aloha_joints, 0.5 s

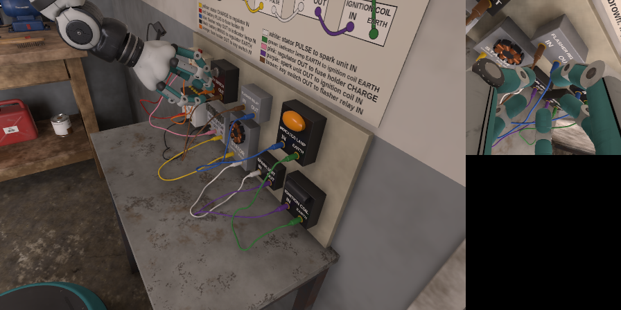R joints 21 17 131 11 -25 80, 608 -235 283, 75 -38 -55, -42 -91 5, 37, tips 0 -27 146, 25 -8 146, 15 21 147, -15 21 146, -25 -8 146. Torso joints 750. Base. Camera 216 -711 553, 59 55 -59, 71 -70 5
[0.373, 0.291, 2.293, 0.184, -0.441, 1.394, 0.23, 0.000, -0.027, 0.146, 0.025, -0.008, 0.146, 0.015, 0.021, 0.147, -0.015, 0.021, 0.146, -0.025, -0.008, 0.146, 0.750, 0.000, 0.000, 0.000]

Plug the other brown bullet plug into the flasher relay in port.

[0.375, 0.116, 2.419, 0.206, -0.383, 1.368, 0.31, 0.000, -0.033, 0.146, 0.031, -0.010, 0.146, 0.019, 0.026, 0.146, -0.018, 0.026, 0.146, -0.031, -0.010, 0.146, 0.750, 0.000, 0.000, 0.000]
